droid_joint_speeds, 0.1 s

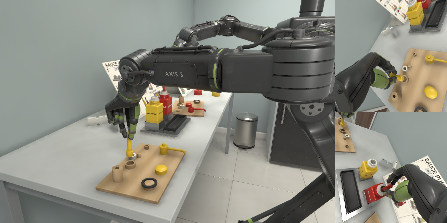R joints 108 37 -109 102 81 -43 32, 536 -65 190, 6 3 -100, 77 64 6, 17, tips 15 31 124, 24 62 125, 6 65 125, -10 42 57, -22 41 52. L joints 76 73 -80 93 102 -53 -27, 505 361 117, 0 0 -100, -76 65 0, 2, tips 15 -36 124, 24 -53 126, 6 -54 125, -10 -41 57, -21 -41 52. Torso joints 454. Base. Camera 232 896 372, 27 -91 -31, -96 -29 0

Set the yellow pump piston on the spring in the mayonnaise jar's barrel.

[0.08, -0.01, 0.09, -0.05, 0.17, -0.12, -0.11, 0.68, 0.000, 0.000, 0.000, 0.000, 0.000, 0.000, 0.000, 0.000, 0.000, 0.001, -0.007, 0.024, 0.000, 0.000, 0.000, 0.14, 0.01, 0.09, 0.02, 0.01, -0.22, 0.08, 1.00, 0.000, 0.000, 0.000, 0.000, 0.000, 0.000, 0.000, 0.000, 0.000, 0.000, 0.000, 0.000, 0.000, 0.000, 0.000, 0.000, 0.000, 0.000, 0.00]
